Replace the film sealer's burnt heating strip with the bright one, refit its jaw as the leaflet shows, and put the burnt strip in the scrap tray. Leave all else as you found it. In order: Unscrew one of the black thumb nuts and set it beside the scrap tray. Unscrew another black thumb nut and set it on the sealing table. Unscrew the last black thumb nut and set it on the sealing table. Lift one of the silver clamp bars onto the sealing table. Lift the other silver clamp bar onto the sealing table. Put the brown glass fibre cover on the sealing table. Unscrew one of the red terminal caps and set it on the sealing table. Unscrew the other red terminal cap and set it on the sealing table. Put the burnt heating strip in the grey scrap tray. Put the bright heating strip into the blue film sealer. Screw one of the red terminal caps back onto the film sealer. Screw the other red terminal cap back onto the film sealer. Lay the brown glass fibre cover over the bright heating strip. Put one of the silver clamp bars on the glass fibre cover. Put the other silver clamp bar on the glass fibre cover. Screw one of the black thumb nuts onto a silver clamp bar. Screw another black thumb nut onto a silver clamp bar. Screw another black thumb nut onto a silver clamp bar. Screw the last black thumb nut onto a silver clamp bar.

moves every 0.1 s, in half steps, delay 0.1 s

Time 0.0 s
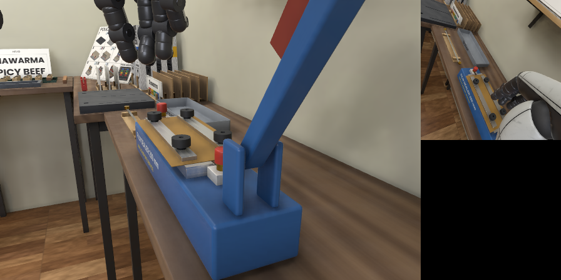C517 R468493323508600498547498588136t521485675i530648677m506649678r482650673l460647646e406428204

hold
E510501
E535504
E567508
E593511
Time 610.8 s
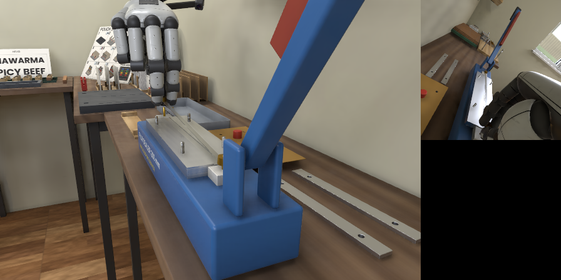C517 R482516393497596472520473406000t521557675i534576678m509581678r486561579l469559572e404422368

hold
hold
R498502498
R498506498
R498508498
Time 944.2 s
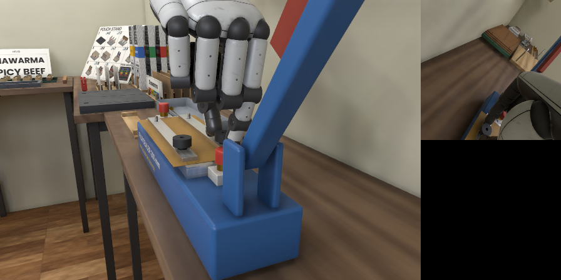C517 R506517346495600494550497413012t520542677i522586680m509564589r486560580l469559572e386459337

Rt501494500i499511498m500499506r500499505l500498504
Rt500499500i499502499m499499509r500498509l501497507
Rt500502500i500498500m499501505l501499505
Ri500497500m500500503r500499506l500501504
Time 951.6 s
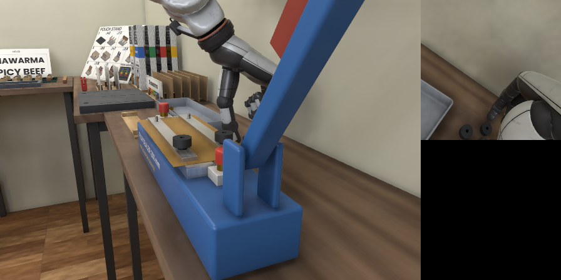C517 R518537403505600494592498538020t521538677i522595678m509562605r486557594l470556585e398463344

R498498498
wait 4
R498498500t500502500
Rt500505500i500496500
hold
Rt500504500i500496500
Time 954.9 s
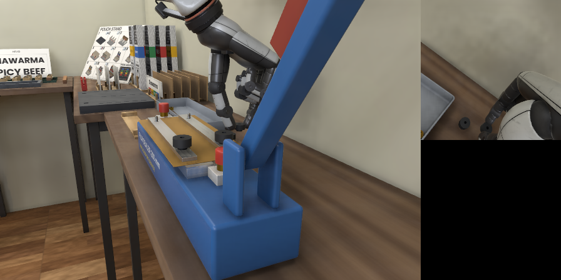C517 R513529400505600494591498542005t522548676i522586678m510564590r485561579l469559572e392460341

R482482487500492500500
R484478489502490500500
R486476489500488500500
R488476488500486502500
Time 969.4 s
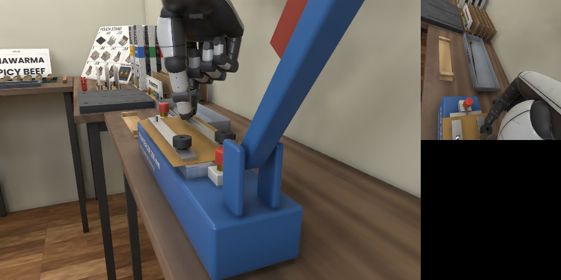C517 R490517376506600499532499595006t520546676i523584678m509563591r486558581l469559573e386459334

R496498497500568498500t504511498m500501498r500502499l500501499
R496498499499568496500
R496498499499570496500
R498500500498570498500
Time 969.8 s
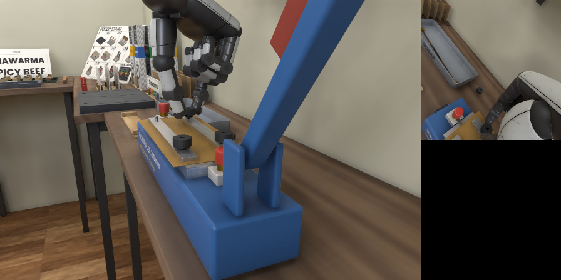C517 R490517377505600496574499567006t520547677i523584679m509564589r486560580l469560572e372458332

R498500500498568498500
R498498502498568498500
R498500502498568498500
R498500502498568498500
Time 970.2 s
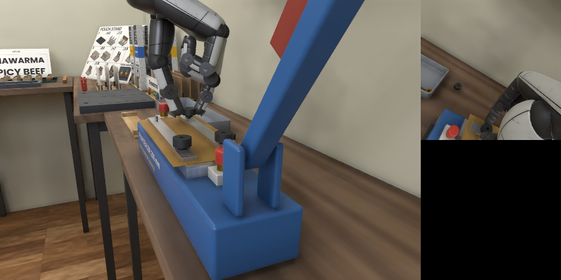C517 R491517378502600494598499521005t520548677i523585679m509564589r486560580l469560572e364458330

R498498502496570499500
R500500502496568499500
R500500502498568500500t504508497i501488496r500501499
R500500500498568502500
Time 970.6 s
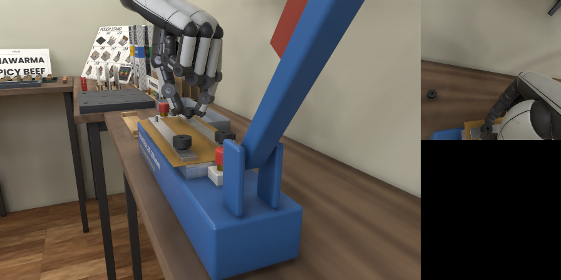C517 R491517378500600493597498476005t520548677i523585679m509564589r486560580l469560572e368458330

R500500502498568502500
R500500502498568502500
R500500502498566502500
R500502502497558504500
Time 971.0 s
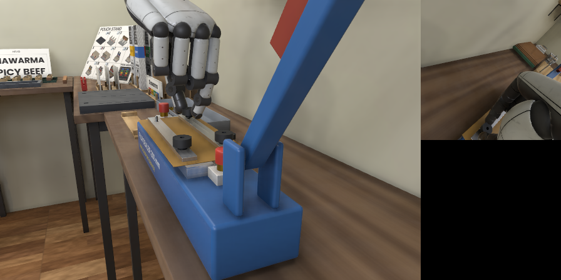C517 R493517378497600494569498428006t521547676i522585678m509564589r486561579l469560572e378458337

R500502502499544504500
R500502502500522502500
hold
hold
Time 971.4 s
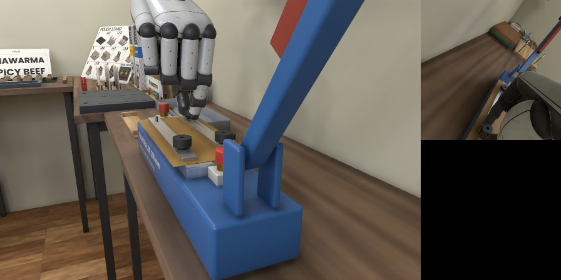C517 R493517378495600495548498412006t521548676i522585678m509564589r486561579l469560572e387460344

R498498500500500500500t502507499i501491498
Rt501503499i501497499
R500500500t500499500i500501500
Ri500501500
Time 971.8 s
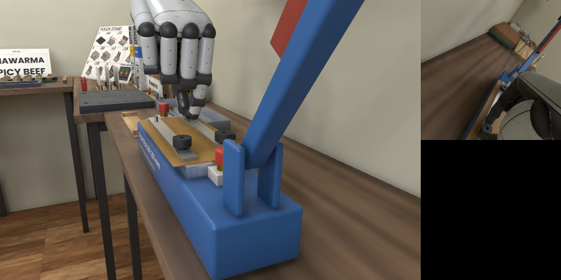C517 R493517378495600495548498412007t521547676i522586679m509564589r486561579l469560572e387460344

Rt500498500i499501500
Rt500498500i499502500
Rt500495500i499506499m500500502r500499501l500499501
Rt500494500i499508499m500498507r500498506l501498505
R498498498i500505500m500499505r500498505l500498504
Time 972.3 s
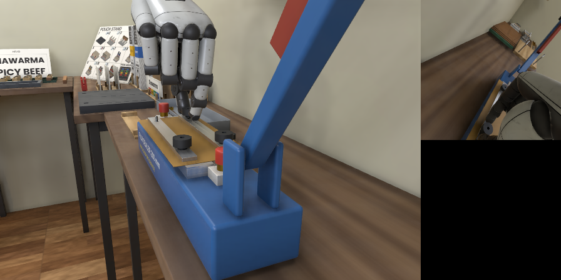C517 R493517378495600495548498412012t521544676i522589678m510564589r486561579l469560572e387460344

Rm499499509r500498509l501498507
Rm499500506l500500505
R498498500m499501506r500499506l500501504
R498496502500498502500m500500503l500500502
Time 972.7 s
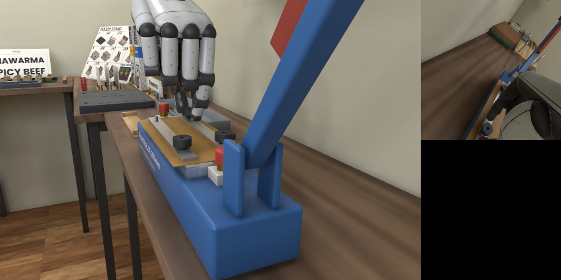C517 R493517378495600495548498412018t521539676i522595678m509562599r486557589l469557580e387460344

R498496500500480502500m500500503r500500503l500499502
R500496498500460500500m500500503
R499496496502436498500m500500503l501499501
R498498498502416498500l501499501
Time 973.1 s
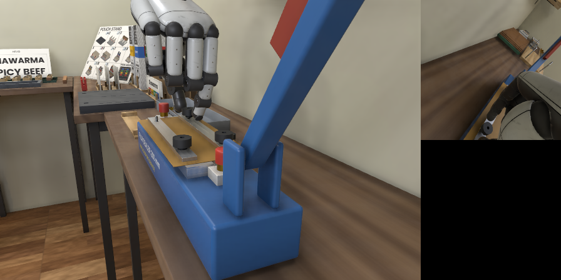C517 R493517379495600494561498420018t521539676i522595678m509562603r486557593l469557583e384459341

R498498498502410498500l501499501
R498496500502412498500l500499501
R498496498503420496500
R499496496503430496500
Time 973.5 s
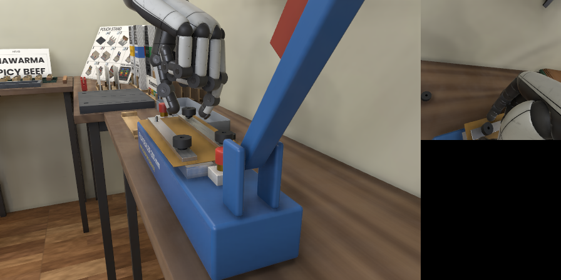C517 R492517379497600491596500472018t521539676i522595678m509562605r486557594l470555584e370458332

R501496496503440496500
R500496498505444497500
R500496498504446499500
R501496496502446498500
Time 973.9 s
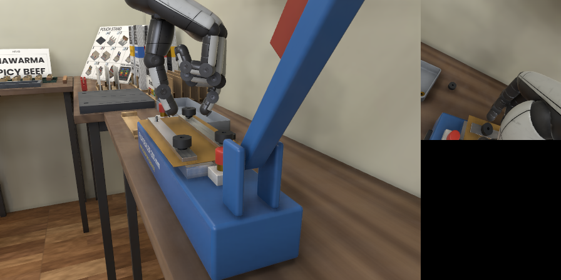C517 R491517378502600492598500520018t521539676i522595678m509562605r486557594l469555584e365458330

R501496496502444498500
R500498498502444498500
R500498500504444499500
R500498500504444501500
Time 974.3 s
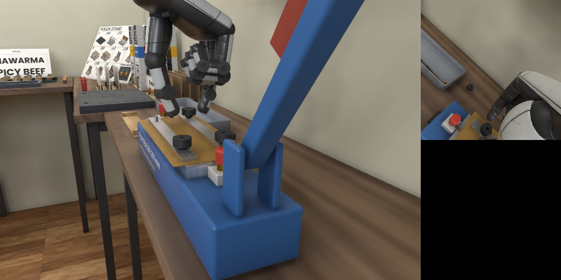C517 R490516377506600494581499559018t521539676i522595678m509562605r486557594l469555584e367458332

R500500498502440500500
R500500498502436502500
R500500498502430502500
R500500498502430502500
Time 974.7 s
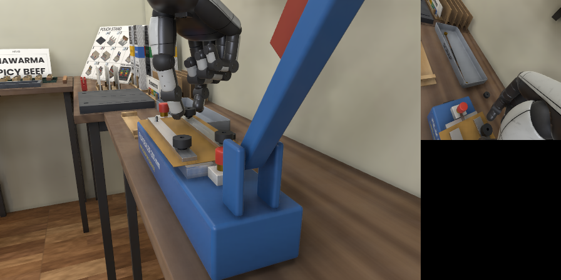C517 R490516376508600497553498585018t521539676i522595678m509562605r486557594l469555584e378458333

R500500498502438502500
R500500498502456502500
R500500498500478502500
hold
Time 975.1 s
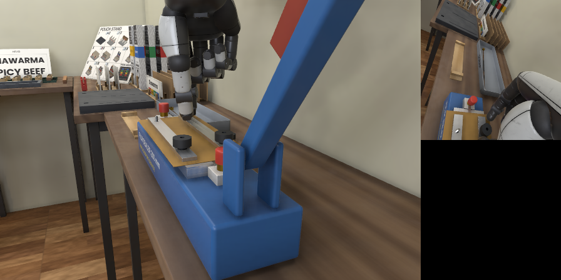C517 R491517375509600502505498600018t521539676i522595678m509562605r486557594l469555584e392460334

hold
hold
Rt501503501i500495500
Ri500494500
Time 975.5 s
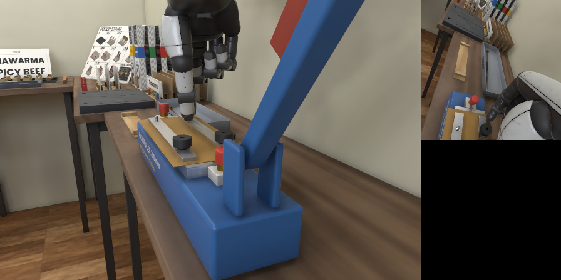C517 R491517375508600502502498600018t521539676i522595678m509562605r486557594l469555584e393460334

Rt500504500i500494500
Rt500506500i500493500
Ri501494500
Rt500505500i501493500
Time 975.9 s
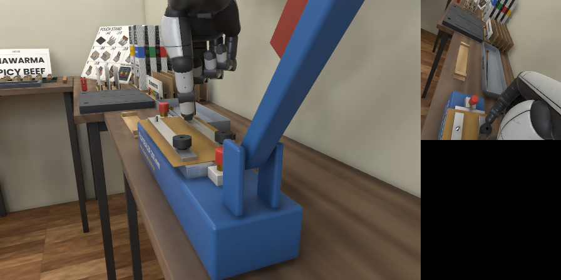C517 R491517375508600502502498600008t521545677i522587679m509562605r486557594l469555584e393460334

R498498500500508500500t500503499i500495499
R498500498500526500500t501507498i501492497m500500497r500500497l501501498
R498500498500546500500t501511497i502489496m500500495r500500496l501501496
R498498498500562500500r500500496l501501496
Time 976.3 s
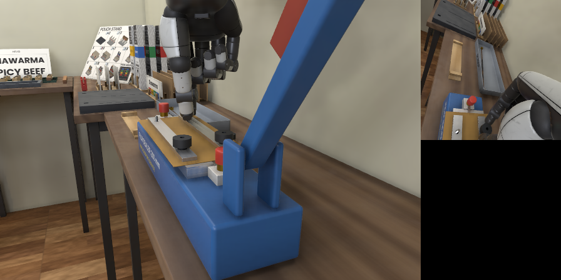C517 R491517375507600501515498599006t521546677i522585679m509562603r486557592l470556583e391460334

R498498498500572498500m500500495r500500496l501501496
R496496497501570496500t503509497m500500496r500500496l501501497
R496496497499564496500m500500496r499500496l500501497
R496496497498560498500m500500496r499501496l500501497
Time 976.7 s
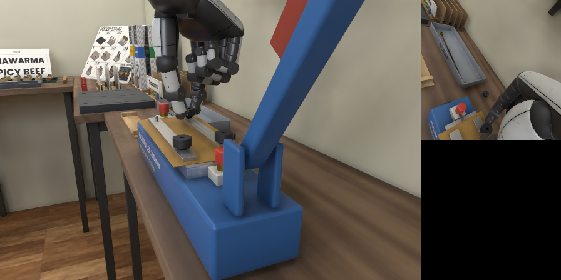C517 R490517376506600497561499579005t520547676i523585679m509562597r486557587l470557578e376458333

R496496499498558498500
R496498499498556498500t504508498m500500496r500501496l500501497
R496498499498556498500m500500496l500501497
R498498500498556498500
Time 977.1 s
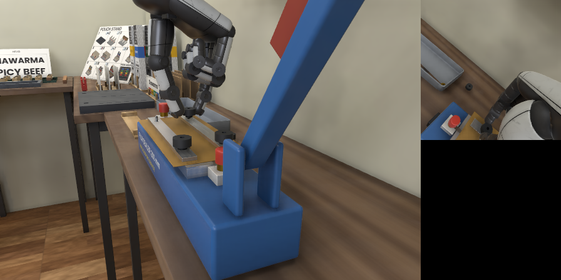C517 R490517377504600495589499546005t520547676i523585679m509562593r486558582l469558574e367458331

R498498500498556498500m500501497r500502498l500501499
R498498500498556498500
R498498500498556500500
R498498500498560500500m500501500r499502499
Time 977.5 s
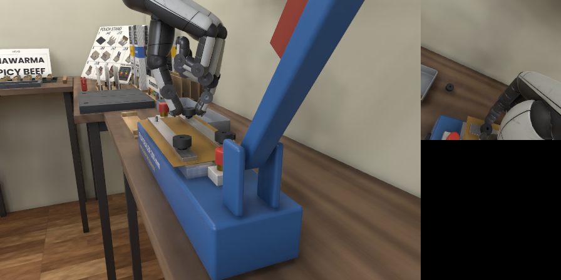C517 R491517378502600494600498506006t521547676i523585679m509563589r486560580l469560572e364458329

R498498502498570500500
R498498502498578502500
R500498502498586502500
R500498502498592502500
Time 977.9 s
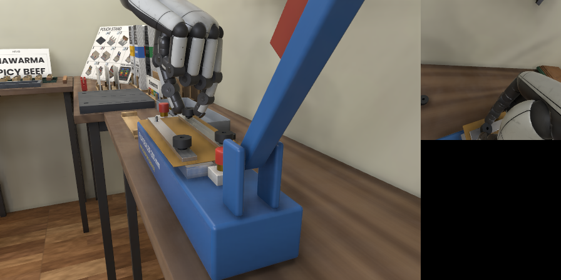C517 R492517378499600494589499454006t521547676i523585679m509564589r485561579l469560572e370458332

R500500502498584502500
R500500502497564504500
R500498502497538504500
R498498502497514504500
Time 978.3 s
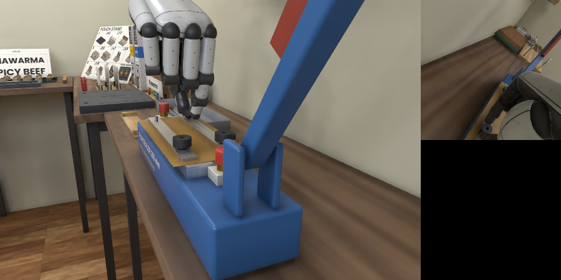C517 R493517378496600496551498414006t521547676i523585679m509564589r485561579l469560572e385459342

R498498502
hold
R498498500500500500500
hold
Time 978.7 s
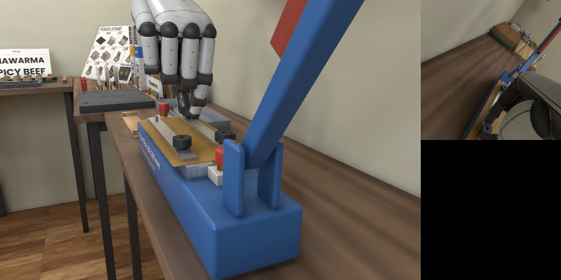C517 R493517378495600495548498413006t521547676i523585679m509564589r485561579l469560572e387460344

R498498500
hold
hold
Rt504507498
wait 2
